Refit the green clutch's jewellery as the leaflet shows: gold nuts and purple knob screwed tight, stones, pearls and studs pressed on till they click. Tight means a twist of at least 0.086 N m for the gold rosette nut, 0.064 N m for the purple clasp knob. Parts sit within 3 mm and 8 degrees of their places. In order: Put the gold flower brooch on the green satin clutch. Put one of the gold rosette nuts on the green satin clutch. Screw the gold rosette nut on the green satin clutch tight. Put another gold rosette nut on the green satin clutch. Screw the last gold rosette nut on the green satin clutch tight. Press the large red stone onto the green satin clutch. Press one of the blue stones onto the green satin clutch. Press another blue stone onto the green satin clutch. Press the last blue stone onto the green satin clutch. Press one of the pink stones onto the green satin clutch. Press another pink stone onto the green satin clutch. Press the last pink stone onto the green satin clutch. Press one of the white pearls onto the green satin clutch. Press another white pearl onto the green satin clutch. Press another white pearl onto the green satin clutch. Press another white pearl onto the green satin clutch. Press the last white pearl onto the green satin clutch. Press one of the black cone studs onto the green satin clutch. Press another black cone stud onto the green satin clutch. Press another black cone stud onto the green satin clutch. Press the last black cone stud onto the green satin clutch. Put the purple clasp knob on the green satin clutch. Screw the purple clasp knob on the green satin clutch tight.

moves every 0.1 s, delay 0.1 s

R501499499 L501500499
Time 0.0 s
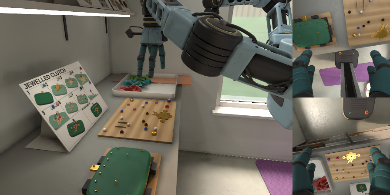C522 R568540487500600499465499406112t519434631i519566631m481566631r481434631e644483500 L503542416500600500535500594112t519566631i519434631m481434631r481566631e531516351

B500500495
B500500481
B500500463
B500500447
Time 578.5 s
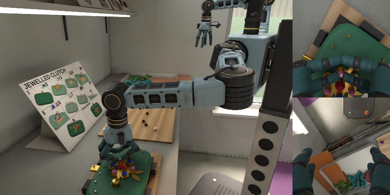C522 R588540577500600499438499422112t519434631i519566631m481566631r481434631e664482566 L477608383497600508593500536000t519506608i519494607m481489609r481510609e554543370

hold
hold
Lr500495497
Lt500499500i500501499m500503498r500499500
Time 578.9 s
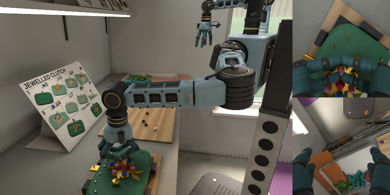C522 R588540577500600499438499422112t519434631i519566631m481566631r481434631e664482566 L477607383496600509593500536000t519506608i519494607m481492608r481507607e554542370

hold
Lt500498499i500502499
L502497500t500500499i500501499m500501499r500501500
L502494501t500506501i500495501m500496501r500506502
L501490501t500512501i500489501m500490501r500512502
L501488502t500513501i500488501m500488502r500513502
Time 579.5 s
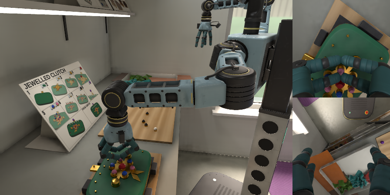C522 R588540577500600499438499422112t519434631i519566631m481566631r481434631e664482566 L477606383496600509593500536000t519507608i519492608m481492608r481507607e554542370

L499486504500499500500m500491501
L496486509500496500500t500504500
L492487516500491500500
L488489524500485501500e489501503
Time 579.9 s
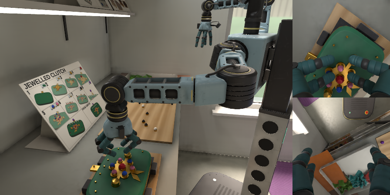C522 R588540577500600499438499422112t519434631i519566631m481566631r481434631e664482566 L476602384496600508593500538023t519520609i519481609m481481609r481520609e554542370

L486492529501480501500e484502505
L485495532501477501500
L486497532501476501500
L486500532501476501500
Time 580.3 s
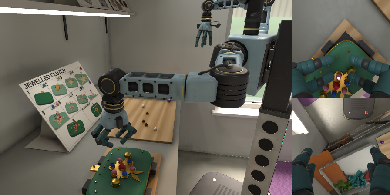C522 R588540577500600499438499422112t519434631i519566631m481566631r481434631e664483566 L472600393494600508584500555023t519520609i519480609m481480609r481520609e549542371

L486501532501476501500
L486501532501476501500
L486501532501476501500
L485502531500476501500
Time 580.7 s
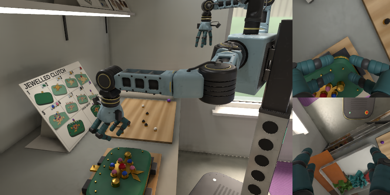C522 R588540577500600499438499422112t519434631i519566631m481566631r481434631e664482566 L467600403492599507566500575023t519520609i519480609m481480609r481520609e543541374

L486503530500476501500
L486504530500476501500
L487504530501476501500
L487505530501476501500
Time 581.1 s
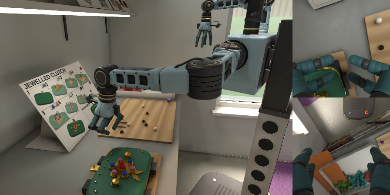C522 R588540577500600499438499422112t519434631i519566631m481566631r481434631e664482566 L461601413490599504543501590023t519520609i519480609m481480609r481520609e535539377

L487505530501476502500
L487506530500476502500
L488506530500476502500
L488507530500477501500
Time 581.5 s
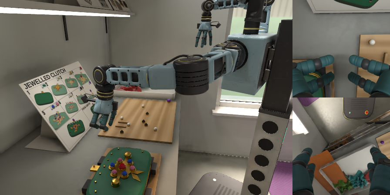C522 R588540577500600499438499422112t519434631i519566631m481566631r481434631e664482566 L457603423488599502517501599023t519520609i519480609m481480609r481520609e528538382

L488508529500477501500
L489509529500476501500
L490511528500476501500
L491514527500476502500
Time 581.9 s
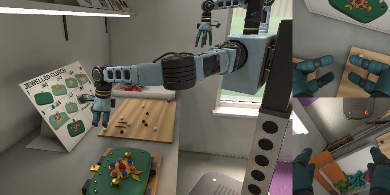C522 R588540577500600499438499422112t519434631i519566631m481566631r481434631e664482566 L452606432487599498490501600023t519520609i519480609m481480609r481520609e521538389

L492516523500478502500
L493518518500481502500
L495517513500486501500
L497515508
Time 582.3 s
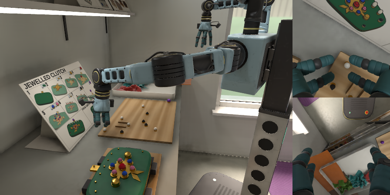C522 R588540578500600499438499422112t519434631i519566631m481566631r481434631e664482566 L449611440487599494465501594023t519520609i519480609m481480609r481520609e515538397

L499510504
hold
hold
hold
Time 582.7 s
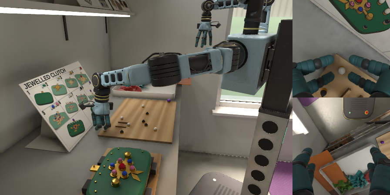C522 R588540577500600499438499422112t519434631i519566631m481566631r481434631e664482566 L448616442488599493459501591023t519520609i519480609m481480609r481520609e513539400

hold
L500501500
L500504501
L501508501500499500500
L502511501
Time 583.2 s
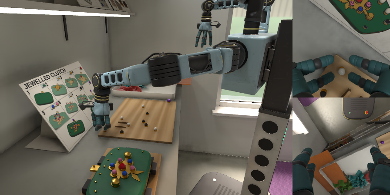C522 R588540577500600499438499422112t519434631i519566631m481566631r481434631e664482566 L448616442487599494459501591023t519520609i519480609m481480609r481520609e513539400

L502510501
L502508500
L501504500
hold
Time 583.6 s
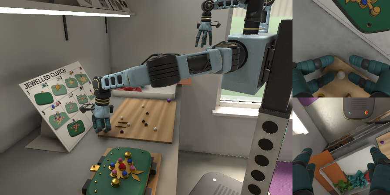C522 R588540577500600499438499422112t519434631i519566631m481566631r481434631e664482566 L448620442488599493458501591023t519520609i519480609m481480609r481520609e512540401

hold
hold
Lt500495500i500505500m500505500r500495500
hold
Lt500495500i500505500m500505500r500495500
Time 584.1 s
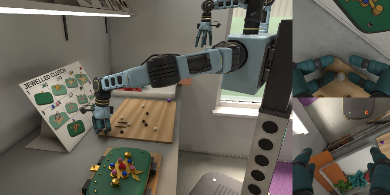C522 R588540577500600499438499422112t519434631i519566631m481566631r481434631e664482566 L448620442487599493458501591022t519519609i519481609m481481609r481520609e512540401

Lt500495500i500505500m500505500r500495500
Lt500495500i500505500m500505500r500495500
Lt500495500i500505500m500505500r500495500
Lt500495500i500505500m500500499r500500499
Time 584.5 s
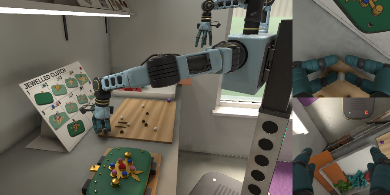C522 R588540577500600499438499422112t519434631i519566631m481566631r481434631e664482566 L448620442487599493458501591009t519512609i519487609m481486610r481514610e512540401

Lt500495500i500505500m500499499
Lt500495500i500505500
Lt500500499i500500499m500502499r500498499
Lt500500499i500502498m500505498r500495498
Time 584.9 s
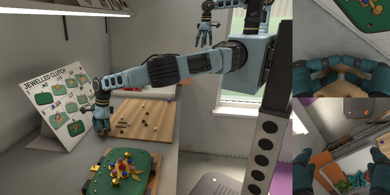C522 R588540577500600499438499422112t519434631i519566631m481566631r481434631e664482566 L448620442487599493458501591000t519507609i519493609m481485609r481514609e512540401

Lt500499498i500502497m500506497r500495497
Li500503498
hold
hold
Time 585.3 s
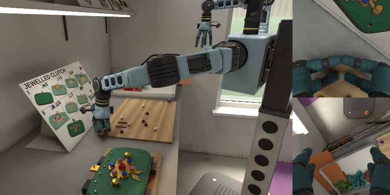C522 R588540577500600499438499422112t519434631i519566631m481566631r481434631e664482566 L448620442487599493458501591000t519507608i519493608m481487609r481513609e512540401

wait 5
L501497500
L501495500
L501492500
L501490499
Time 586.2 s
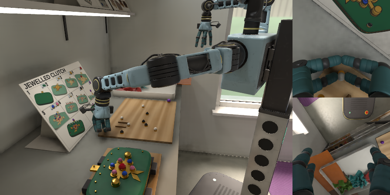C522 R588540577500600499438499422112t519434631i519566631m481566631r481434631e664482566 L448620442487599493458501591000t519507608i519494608m481487609r481513609e512540401

hold
L501495500
hold
hold
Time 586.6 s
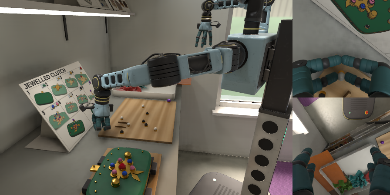C522 R588540577500600499438499422112t519434631i519566631m481566631r481434631e664482566 L448617442487599493458501591000t519507608i519494608m481487609r481513609e513540400

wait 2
L502495499
L502490497
L503485492500501500500
L504483487
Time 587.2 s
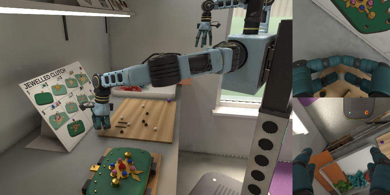C522 R588540577500600499438499422112t519434631i519566631m481566631r481434631e664482566 L448616442487599493458501591000t519507608i519494608m481487609r481513609e513540400

L505481480500503500500
L506480475500505500500
L507480467500507500500
L508481461500508500500
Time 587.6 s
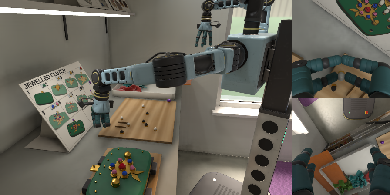C522 R588540577500600499438499422112t519434631i519566631m481566631r481434631e664482566 L450610435487599494462501592000t519507608i519494608m481487609r481513609e516538395

L509482456500508500500
L509484455500508500500
L510485453500508500500e526505477
L510486452500508500500e526505478
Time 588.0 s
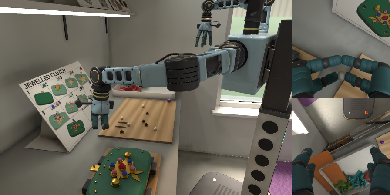C522 R588540577500600499438499422112t519434631i519566631m481566631r481434631e664482566 L452604421486599496470500596000t519507608i519494608m481487609r481513609e524538386

L510486452499509500500e526506481
L510487453499509500500e524505484
L510488453499509500500
L510490452500508499500
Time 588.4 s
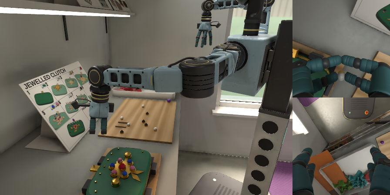C522 R588540577500600499438499422112t519434631i519566631m481566631r481434631e664483566 L455600406485599497480500598000t519507608i519494608m481487609r481513609e532539379

L511492451500508499500
L511493451500508500500
L512496451499509500500
L511499452499509500500
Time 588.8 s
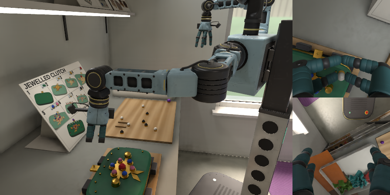C522 R588540577500600499438499422112t519434631i519566631m481566631r481434631e664483566 L458598390486599499489500599000t519507608i519494608m481487609r481513609e539540375

L510506458499508500500e514505494
L508512465500507500500
L506518476500505500500
L504521486
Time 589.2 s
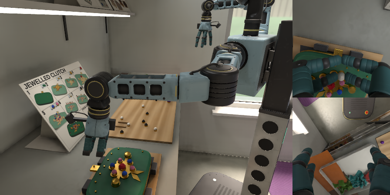C522 R588540577500600499438499422112t519434631i519566631m481566631r481434631e664484566 L461600377486599500499500600000t519507608i519494608m481487609r481513609e544542373

L503520494499502500500
L502516497
L502509499
L502504499500500501500
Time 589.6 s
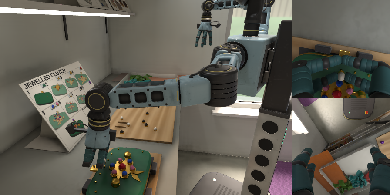C522 R588540577500600499438499422112t519434631i519566631m481566631r481434631e664484566 L461607374486599499501501600000t519507608i519494608m481487609r481513609e545542373

hold
L501499500
hold
hold
L501500501
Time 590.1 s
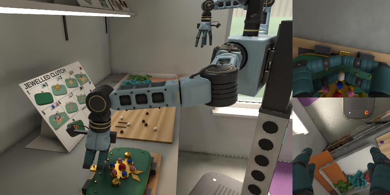C522 R588540577500600499438499422112t519434631i519566631m481566631r481434631e664484566 L461607374485599500501501600000t519507608i519494608m481487609r481513609e545542373

L502501502
L502503502
L502504501
L501505500
L501504500
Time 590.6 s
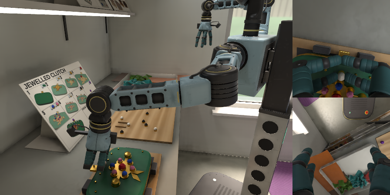C522 R588540577500600499438499422112t519434631i519566631m481566631r481434631e664484566 L461608374485599500501501600000t519507608i519494608m481487609r481513609e545542373

hold
Lr500496498
hold
hold
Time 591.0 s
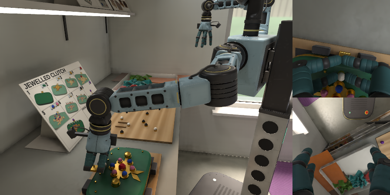C522 R588540577500600499438499422112t519434631i519566631m481566631r481434631e664484566 L461610374485599500501501600000t519507608i519494608m481487609r481513609e545542373

L501501500t500498498i500504497m500507496r500493496
L502502500t500496497i500506495m500509494r500491494
L502503500
L502503500
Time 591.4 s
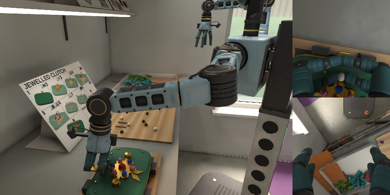C522 R588540577500600499438499422112t519434631i519566631m481566631r481434631e664484566 L461610374485599500501501600000t519506607i519494607m481488608r481513608e545542373

L502504500
L501503501
L501503501
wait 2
L501501500t500498499i500504498m500507497r500493497
L501499500i500503498m500506497r500494497
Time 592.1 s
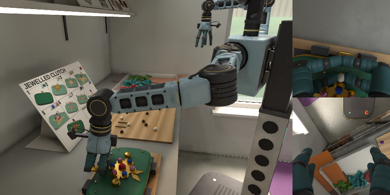C522 R588540577500600499438499422112t519434631i519566631m481566631r481434631e664484566 L462610374486599500501501600000t519506607i519494607m481487608r481512607e544542373

L501498500t500499499m500506498r500495498
L501497500t500499499i500502499m500505498
L501496500r500496498
L501496500
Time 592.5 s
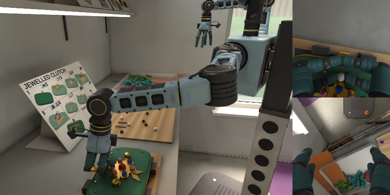C522 R588540577500600499438499422112t519434631i519566631m481566631r481434631e664484566 L462610374486599500501501600000t519506608i519494607m481487609r481513608e545542373

hold
Lm500505497
L501497501i500501498
Li500501498
Li500501499
Lm500504497
L502498500t500499500
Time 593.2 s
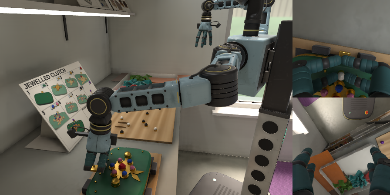C522 R588540577500600499438499422112t519434631i519566631m481566631r481434631e664484566 L461609374485599500501501600000t519506607i519493607m481487609r481513609e545542373

L502496500
Li500502499
L502496500
Lm500504498r500497498
hold
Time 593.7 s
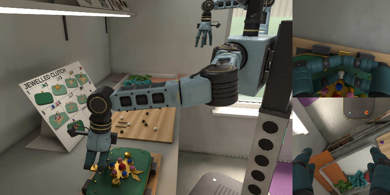C522 R588540577500600499438499422112t519434631i519566631m481566631r481434631e664484566 L462608374485599500501501600000t519506608i519493607m481488608r481511608e545542372

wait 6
L501496500
L501492500t500502500i500499500m500500499r500501500
L501488501t500508501i500493501m500495501r500505501
L502486503t500512501i500488502m500491502r500509502
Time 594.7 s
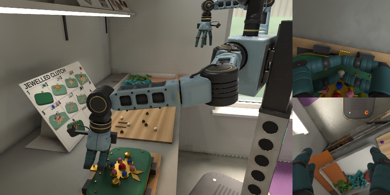C522 R588540577500600499438499422112t519434631i519566631m481566631r481434631e664484566 L462608374485599500501501600000t519507608i519493608m481490607r481510607e545542372

L502483508500497500500t500511501
L503482515500494500500t500506500i500493501
L505484524500487500500
L507487531500481500500e501501500
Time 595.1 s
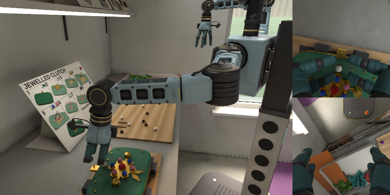C522 R588540577500600499438499422112t519434631i519566631m481566631r481434631e664484566 L462603376485599499498501600020t519519609i519482609m481482609r481518609e546541372

L508492536500477500500e499502500
L508495538500475500500
L508498539500475500500
L508499540501475500500
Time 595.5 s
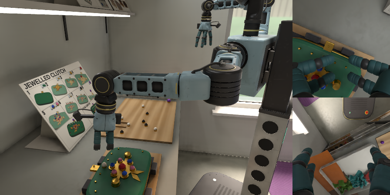C522 R588540577500600499438499422112t519434631i519566631m481566631r481434631e664484566 L464600387486599495476501597022t519519609i519481610m481481609r481519609e546541372

L509501539501475500500
L510502538501475500500
L510503538500475499500
L510504538500475499500
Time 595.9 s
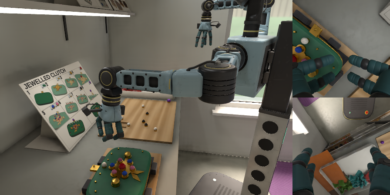C522 R588540577500600499438499422112t519434631i519566631m481566631r481434631e664485565 L466600399487599492450500586022t519519609i519481610m481481609r481519609e543540373

L510504539500474500500
L510504539500474500500
L511504539501474500500
L511505539501475500500
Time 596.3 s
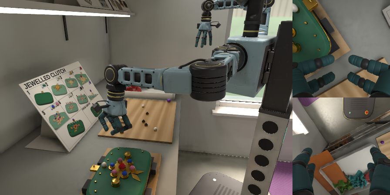C522 R588540577500600499438499422112t519434631i519566631m481566631r481434631e664485565 L469602412490599488427501568022t519519609i519481610m481481609r481519609e538540376

L510505539501475500500
L510504539500475500500
L510505539500475500500
L510507540500475500500
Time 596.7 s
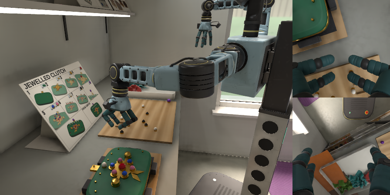C522 R588540577500600499438499422112t519434631i519566631m481566631r481434631e664485565 L472603424494599487411501545022t519519609i519481610m481481609r481519609e531540380

L510509540500475500500
L510510541501475500500e476498522
L511512540501475500500e477498523
L511514538501475500500e478499524
